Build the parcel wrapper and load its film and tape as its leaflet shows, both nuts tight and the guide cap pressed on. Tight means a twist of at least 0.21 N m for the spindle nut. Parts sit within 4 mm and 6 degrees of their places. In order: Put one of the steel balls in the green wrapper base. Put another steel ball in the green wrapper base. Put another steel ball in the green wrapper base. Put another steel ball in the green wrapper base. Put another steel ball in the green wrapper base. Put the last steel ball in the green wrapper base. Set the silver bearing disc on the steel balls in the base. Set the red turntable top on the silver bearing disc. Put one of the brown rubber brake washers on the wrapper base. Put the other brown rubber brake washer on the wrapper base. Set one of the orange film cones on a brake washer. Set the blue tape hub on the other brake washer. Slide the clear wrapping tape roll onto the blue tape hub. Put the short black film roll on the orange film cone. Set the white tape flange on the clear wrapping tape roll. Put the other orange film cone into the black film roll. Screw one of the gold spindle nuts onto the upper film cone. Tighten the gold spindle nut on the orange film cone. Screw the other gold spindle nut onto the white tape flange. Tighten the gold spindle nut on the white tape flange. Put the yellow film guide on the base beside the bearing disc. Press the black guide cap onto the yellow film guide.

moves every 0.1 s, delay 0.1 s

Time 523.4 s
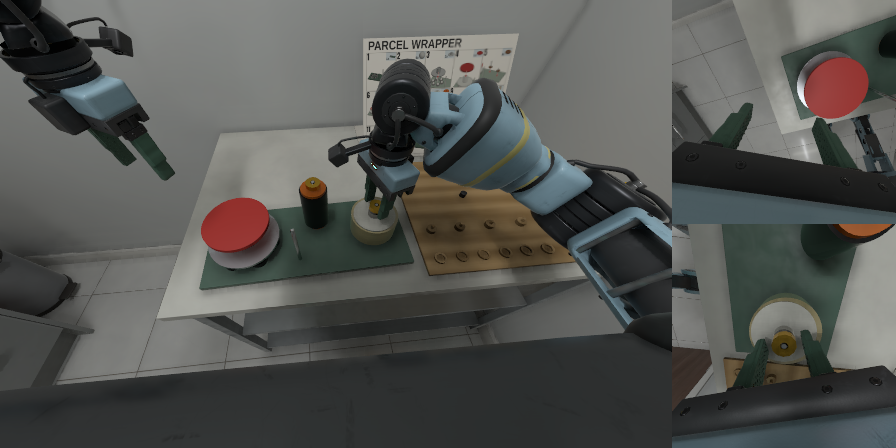C554 R524590323499600499447500585042e593561298 L428560319500600500592500460076e379525263 E495554

R500500500500469500500
R500500500500469500500
R501500500500469500500
R501500500500469500500
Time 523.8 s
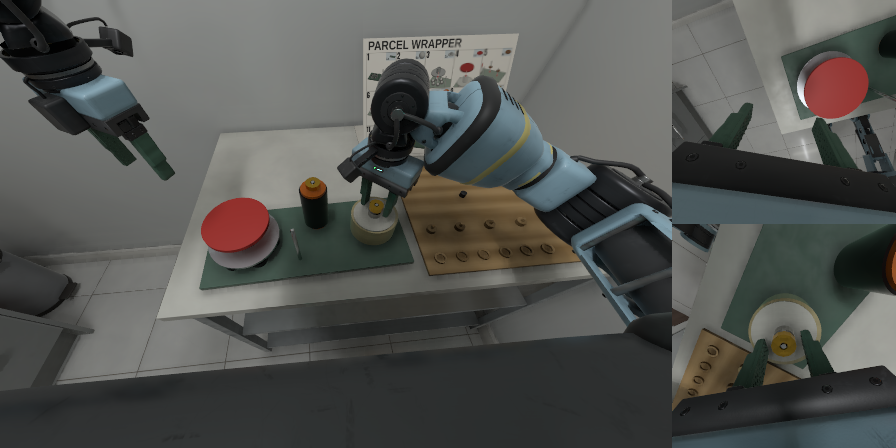C554 R524590323500600499415500552042e593559298 L428560319500600500592500460076e379525263 E495554

R500500500500469500500
R500500500500470500500
R500499500500470501500
R500499500500469501500
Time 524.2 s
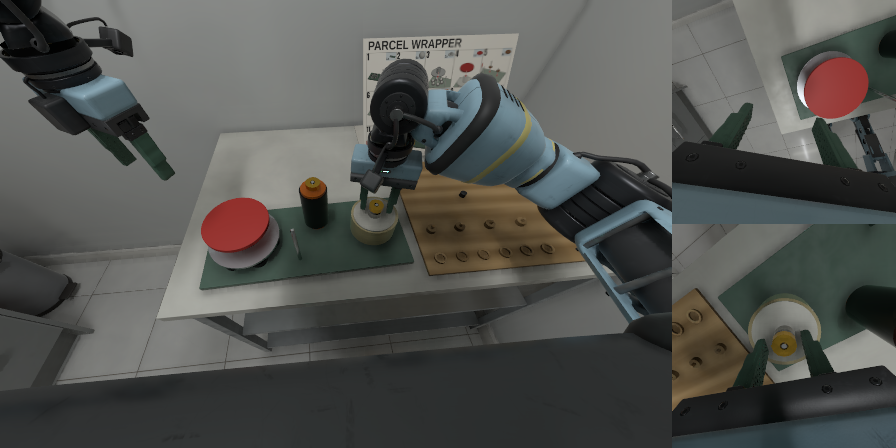C554 R525590323500600499400500509042e594558298 L428560319500600500592500460076e379525263 E495554

R500500500500469500500
R500501500500469500500
R500500500499469500500
R500500500500469500500
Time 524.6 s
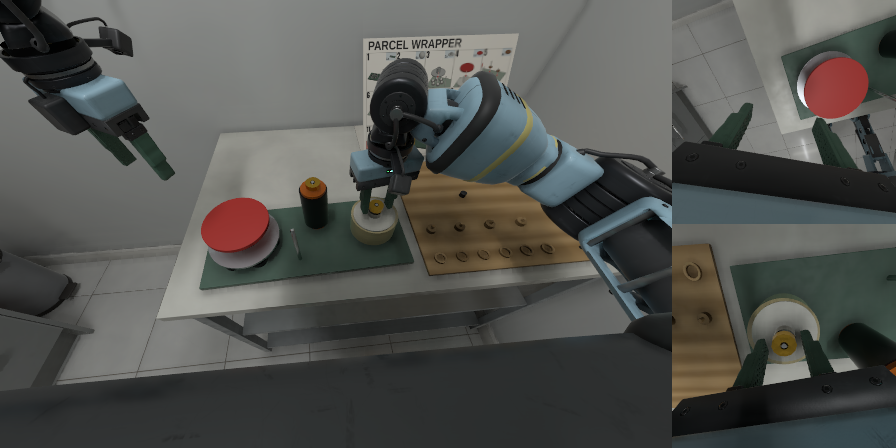C554 R524590323500600498407500463042e594556299 L428560319500600500592500460076e379525263 E495554

R500500500500469500500
R500500500500470500500
R500500500500470500500
R500500500500469500500
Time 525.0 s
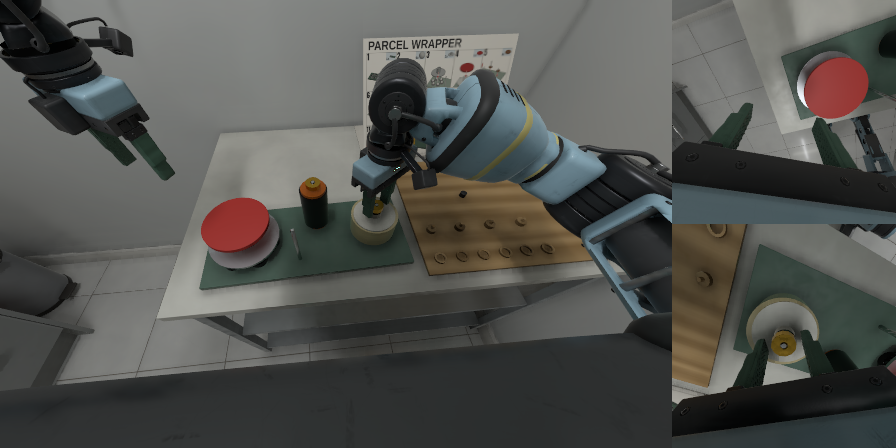C554 R524590323501600499434500425042e594555299 L428560319500600500592500460076e379525263 E495554

R500500500500469500500
R500500501500469500500
R500500501500469500500
R501500500500469500500
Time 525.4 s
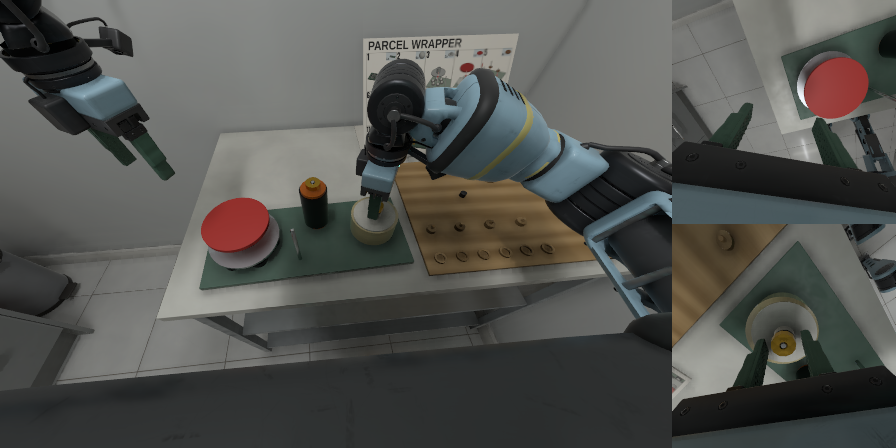C554 R524590323502600499475500403042e594554299 L428560319500600500592500460076e379525263 E495554

R501500500500469500500
R500500500500470500500
R500500500499477500500
R500500500499488500500
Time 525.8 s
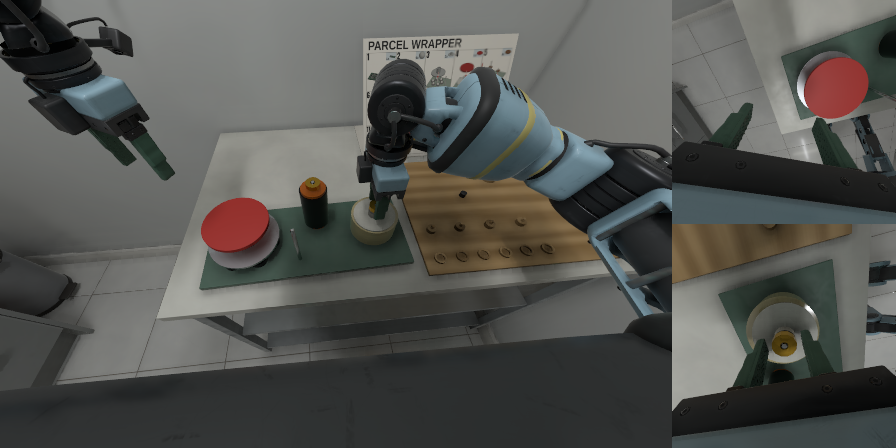C554 R524590323502600500519500402042e594553299 L428560319500600500592500460076e379525263 E495554

hold
hold
hold
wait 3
R500500500500500500493
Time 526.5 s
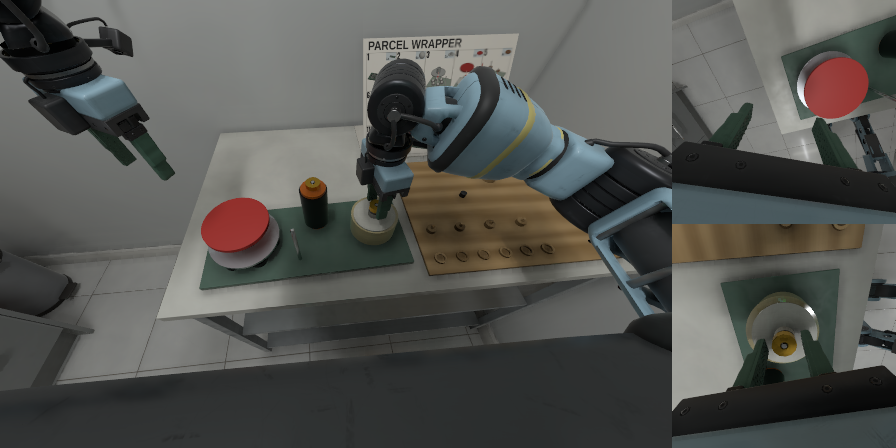C554 R524590323502600499525499403042e594553299 L428560319500600500592500460076e379525263 E495554

hold
R500500500500500500493
hold
R500500500500500500493
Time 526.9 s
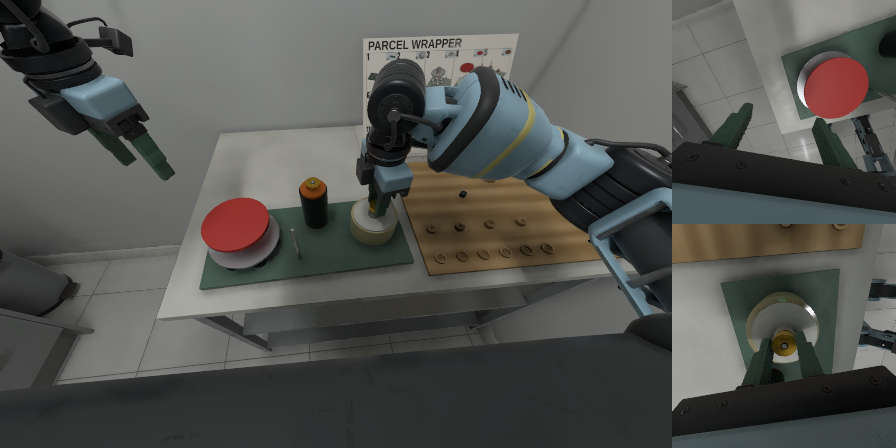C554 R524590323502600499525499403029e594553299 L428560319500600500592500460076e379525263 E495554

hold
hold
hold
R500500500500500500493
R500500500500500500504
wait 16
R500500500500509500500
R500500500501525500500
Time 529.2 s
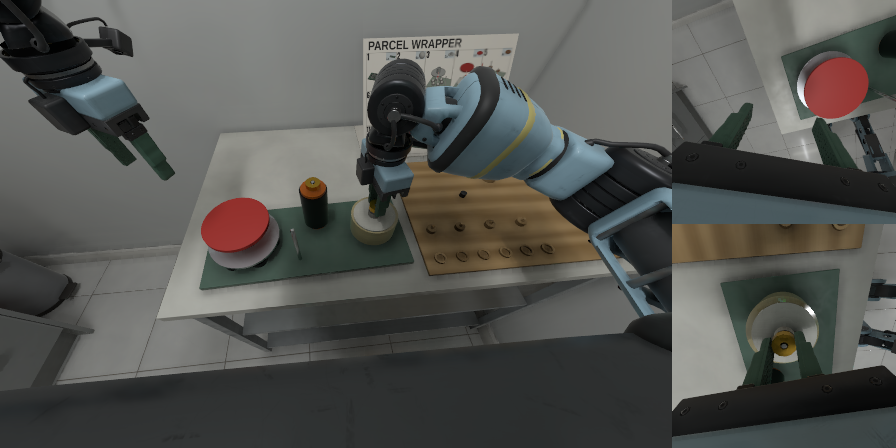C554 R525590323502600499520499402027e594553299 L428560319500600500592500460076e379525263 E495554

R500500500501536500500
R500500500500540500500
R500500500500540500500
R500500500501540500500
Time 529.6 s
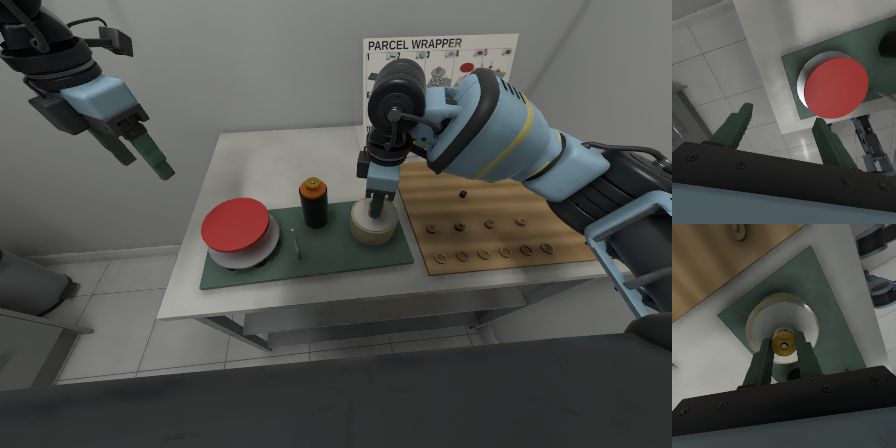C554 R525590323502600498464499407027e594555299 L428560319500600500592500460076e379525263 E495554

R500500500501540500500
R500500500500540500500
R500500500500540500500
R500500500500540499500
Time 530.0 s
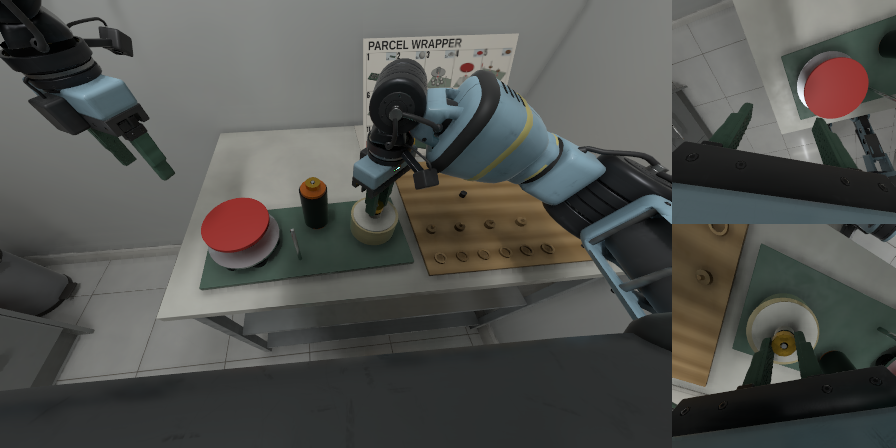C554 R525590323500600498418499443027e594556299 L428560319500600500592500460076e379526263 E495554

R500500500500540499500
R500500500500540499500
R500500500500539499500
R500500500500539499500
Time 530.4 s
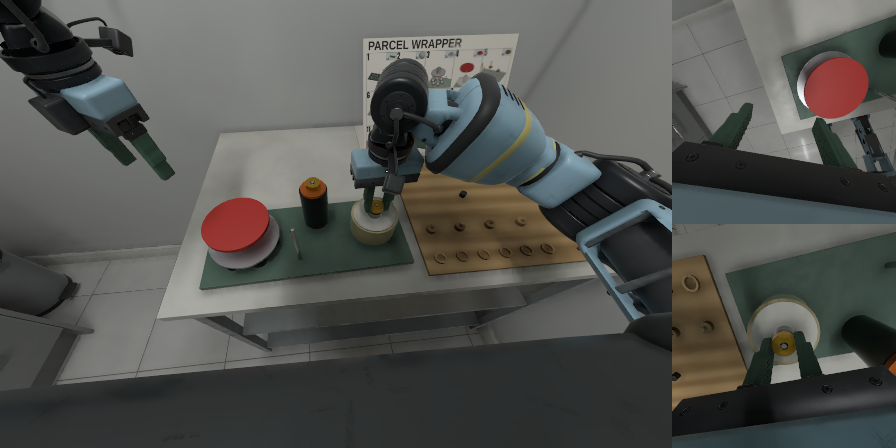C554 R524590323500600498400500499027e593558298 L428560319500600500592500460076e379525263 E495554

R500500500500540499500
R500500500500540499500
R500500500500540499500
R500500500500540499500
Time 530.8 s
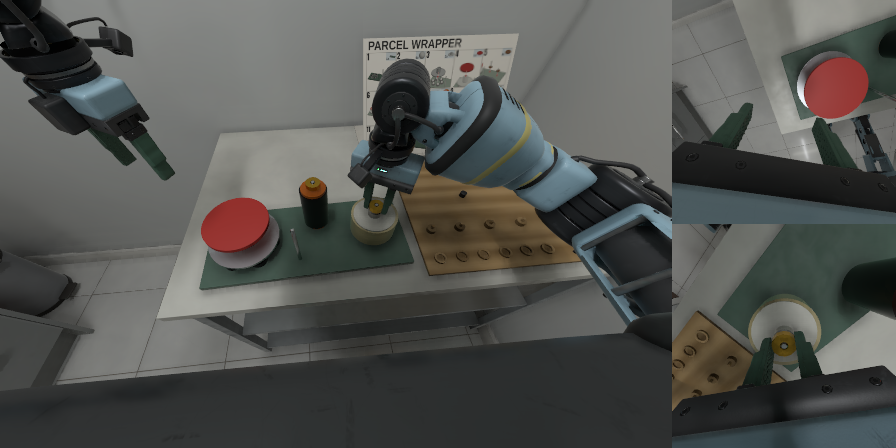C554 R524590323499600498417500556027e593560298 L428560319500600500592500460076e379526263 E495554

R500500500500540499500
R500500500500540499500
R501500500500540499500
R501500500500531500500
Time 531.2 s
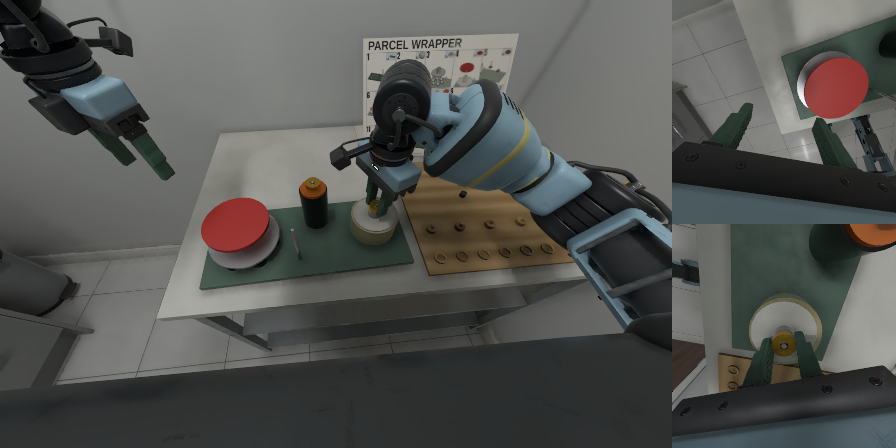C554 R524590323498600499463500593027e592562297 L428560319500600500592500460076e379525263 E495554

R501500500500515500500
hold
hold
R501500500500500500515e498503500
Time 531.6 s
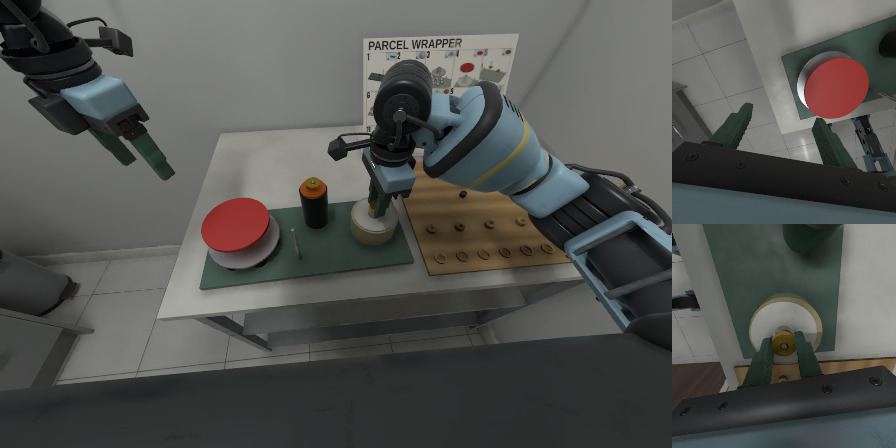C554 R524590323498600500476500597027e592563297 L428560319500600500592500460076e379525263 E495554

hold
hold
hold
hold
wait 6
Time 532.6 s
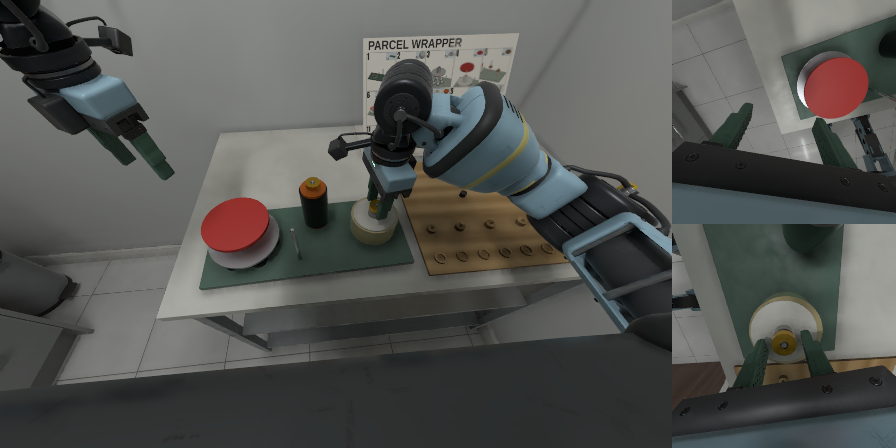C554 R525590323498600500476500597042e592564297 L428560319500600500592500460076e379525263 E495554

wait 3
R499500500500478500500e507479503
R499500500501455500500e514458505
R501499500501447500500e513458504
R501500499501447500500e507477501
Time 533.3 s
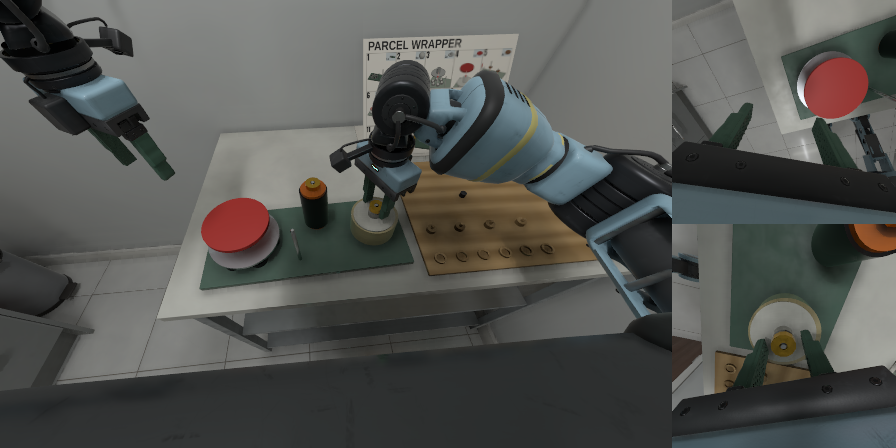C554 R524590323499600500430500572042e596551299 L428561319500600500592500460076e379526263 E495554

R500500500501448500500e502491500
R500500500500447500500
R501500500500447500500
R500499501501447501500
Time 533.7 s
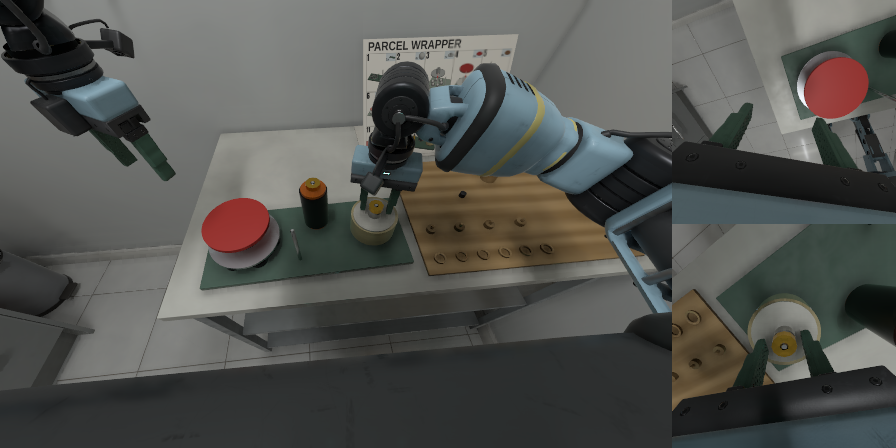C554 R525590323499600500400499501042e597549299 L428561319500600500592500460076e379526263 E495554

R500500501501447500500
R499500500500447500500
R499500500500447500500
R500500500501447500500
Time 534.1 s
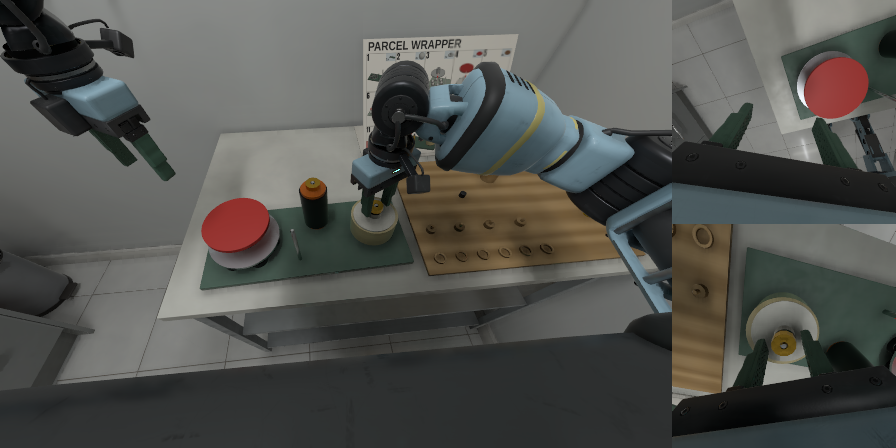C554 R524590324499600499429499429042e596548299 L428561319500600500592500460076e379526263 E495554

R500500500501447500500
R500500500500447500500
R500500500500447500500
R500500500500447500500
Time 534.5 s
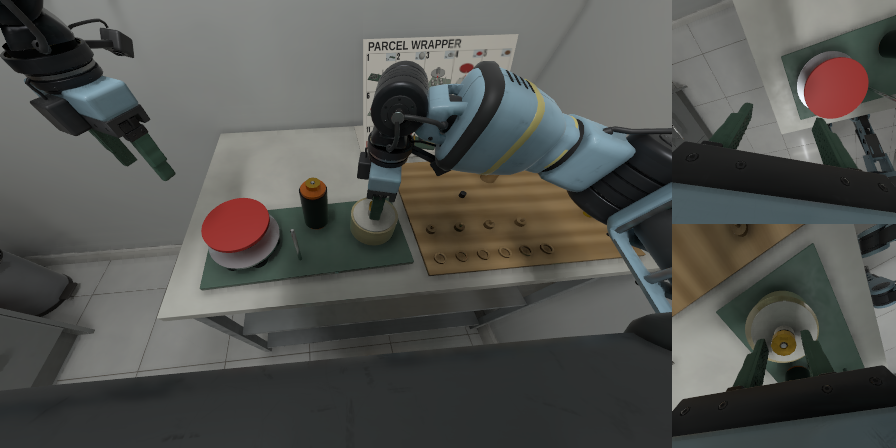C554 R524590323499600500501500400042e596548299 L428561319500600500592500460076e379526263 E495554

R500500500500447500500
R500500500500447500500e501495500
R500500499500447500500
R500500499500447500500
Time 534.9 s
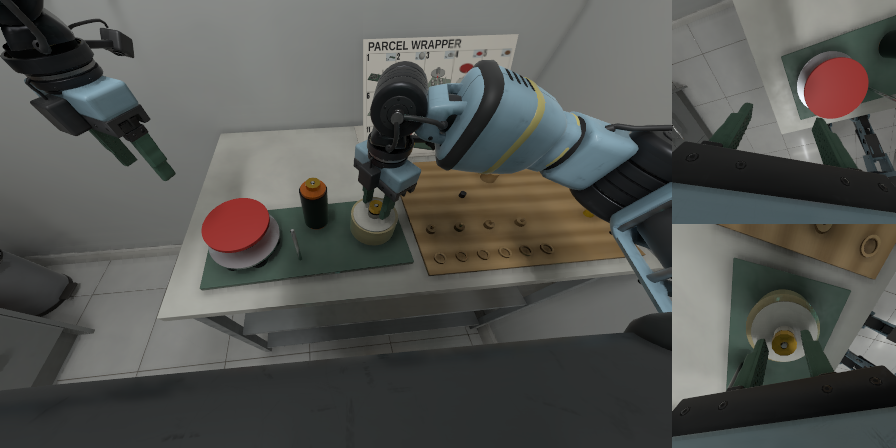C554 R524590323500600500572500431042e597546299 L428561319500600500592500460076e379526263 E495554

R500500500500447500500
R501500500500447500500
R501500500500447500500
R500500500500451500500
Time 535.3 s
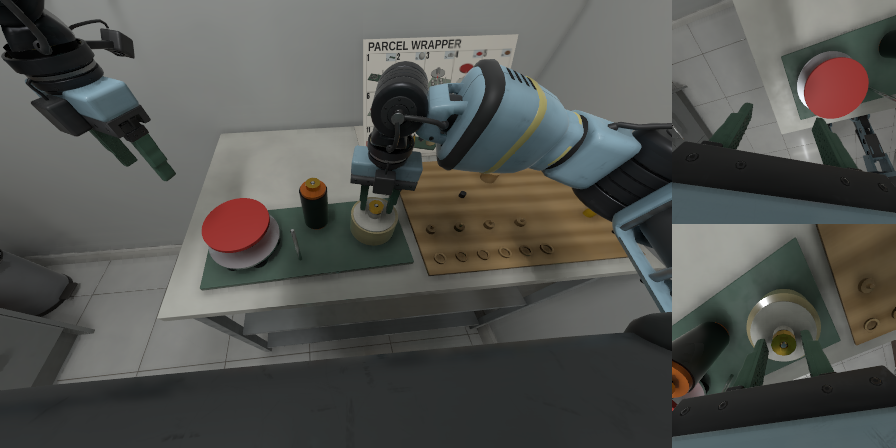C554 R524590323500600500600500503042e597546299 L428561319500600500592500460076e379526263 E495554

R499500500500469500500
hold
hold
hold
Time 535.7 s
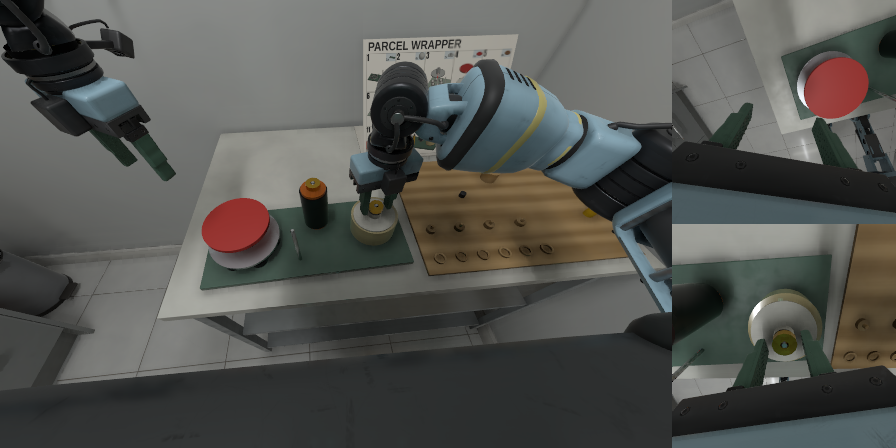C554 R524590323500600500595500530042e597546299 L428561319500600500592500460076e379526263 E495554

R500500501500500500496
hold
R500501501500500500496
hold
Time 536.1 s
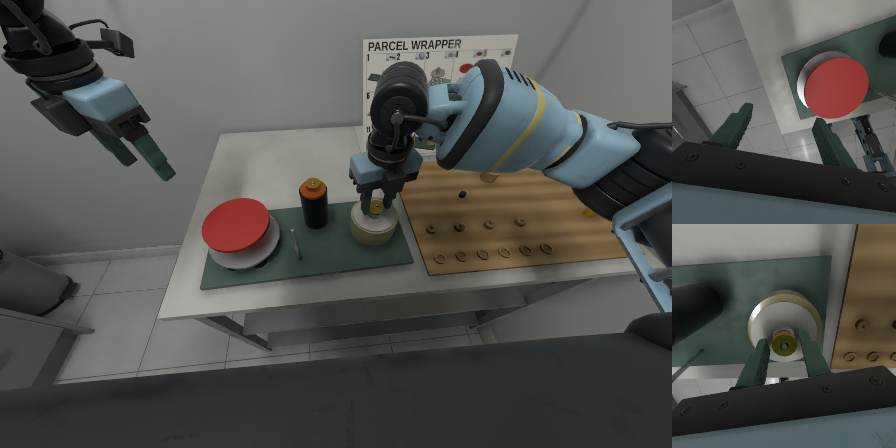C554 R524590324500600500595500530034e597546299 L428561319500600500592500460076e379526263 E495554

R500500500500500500496
hold
R500500500500500500496
hold
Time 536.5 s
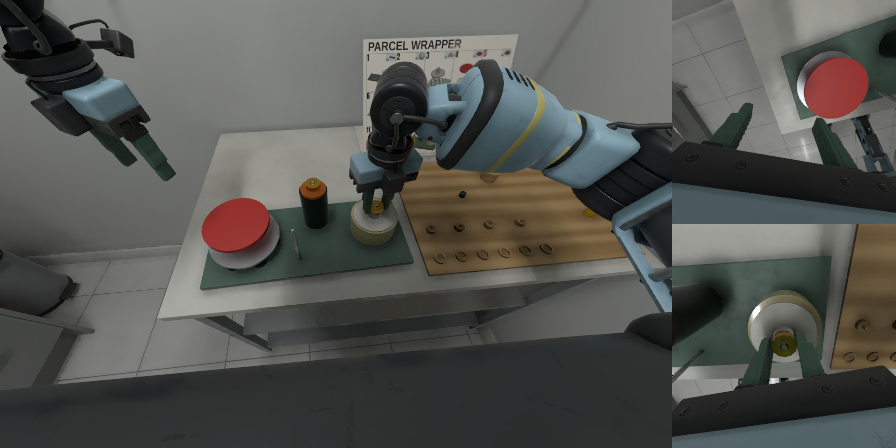C554 R524591324500600500595500530028e597546299 L428561319500600500592500460076e379526263 E495554

R500500500500500500496
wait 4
R500500500500508500500
R500500500500517500500
R500500500500520500506
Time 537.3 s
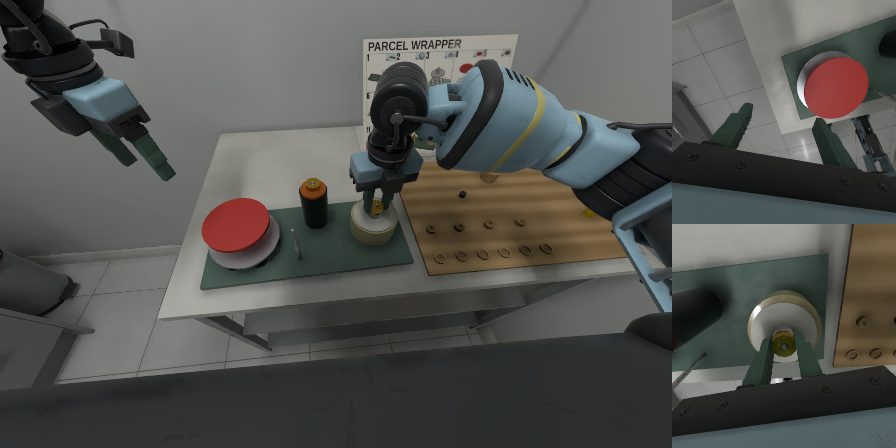C554 R524591324500600500598500518028e597546299 L428561319500600500592500460076e379526263 E495554

R500500500500520500500
R499500500500520500500
R500500500500520500500
R500500500500520500500e500497500
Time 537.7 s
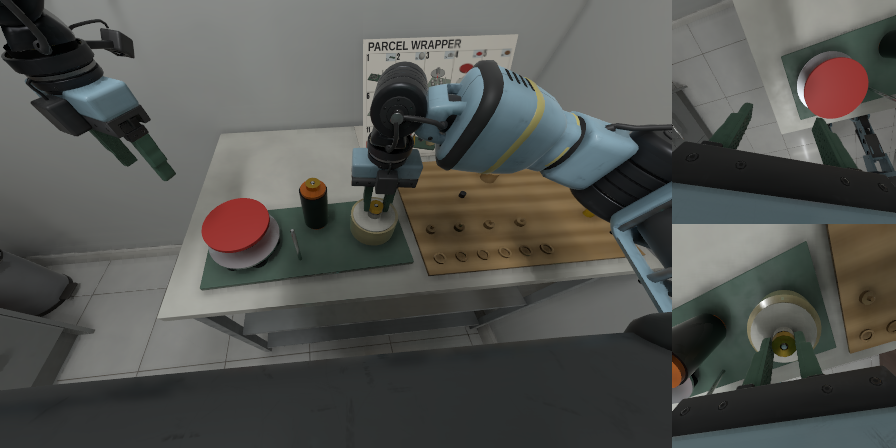C554 R524591324500600500599500488027e596547299 L428561319500600500592500460076e378526263 E495554

R500500500500520500500
R500500500500520500500
R499500500500519500500
R499500500500519500500
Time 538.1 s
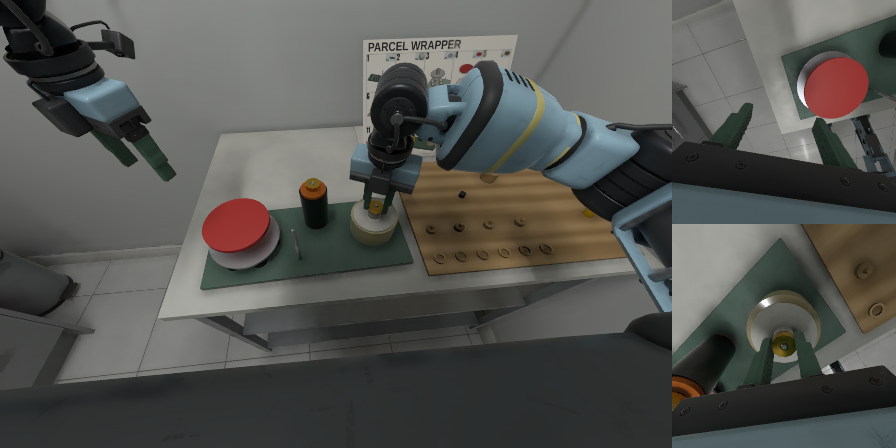C554 R524591324500600500591500459027e597547299 L428561319500600500592500460076e379526264 E495554

R500500500500520500500
R500501500500520500500
R500501501500520500500
R499501501500520500500
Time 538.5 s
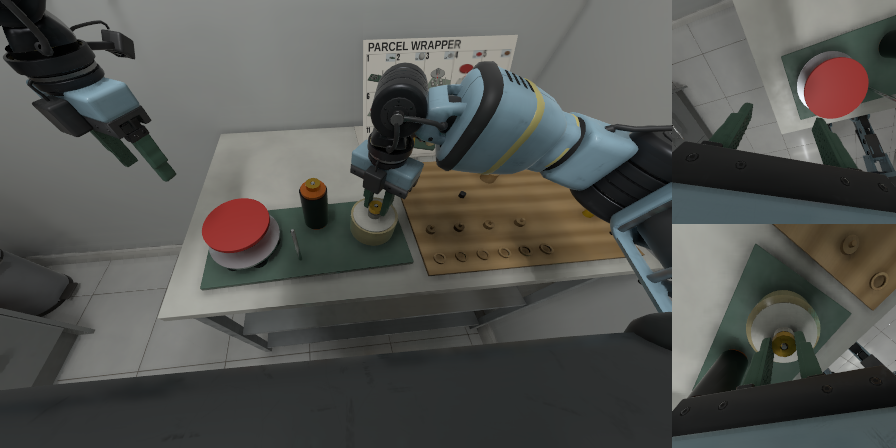C554 R524591324500600500575500434027e597547299 L428561319500600500592500460076e379526264 E495554

R499500501500520500500
R499500501500520500500
R499500501500519500500
R499500501500514500500
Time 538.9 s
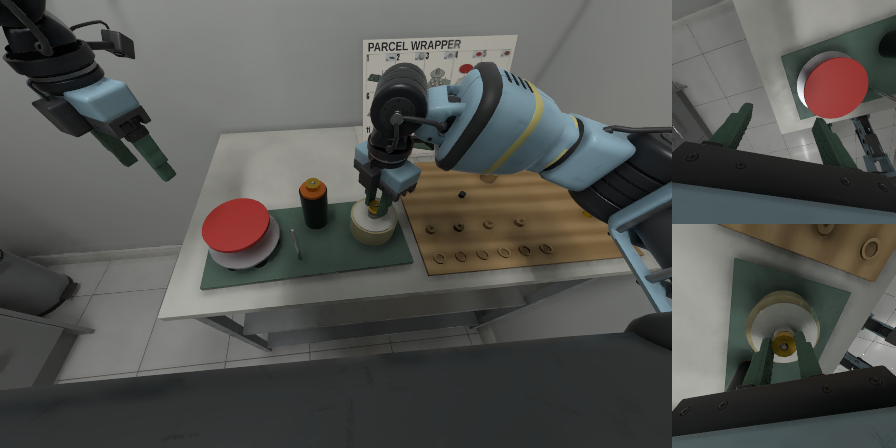C554 R524591324500600499553499415027e596548299 L428561319500600500592500460076e378526264 E495554

R499500501500509500500
R500500500500498500500
hold
R500500500500497500500
